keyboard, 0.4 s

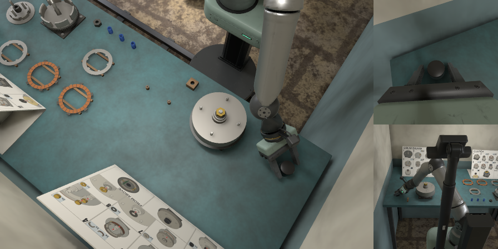R 299 833 159, 42 67 -61, -82 1 -57, 60. Camera 863, 0 94 33, 100 0 0

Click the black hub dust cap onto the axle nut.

> f4
